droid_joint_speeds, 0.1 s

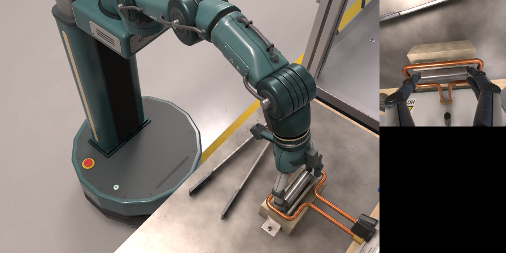R joints 23 -8 57 38 6 68 -105, 690 -171 69, 31 2 -95, 4 100 3, 85, tips 0 -49 122, 10 51 124, -10 50 123. Torso joints 655. Camera 780 -579 753, -39 45 -81, 75 66 0

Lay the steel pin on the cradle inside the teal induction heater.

[0.00, 0.01, -0.07, -0.03, 0.00, 0.10, 0.00, 0.14, 0.000, 0.000, 0.000, 0.000, -0.014, -0.003, 0.000, 0.000, 0.000, 0.000]
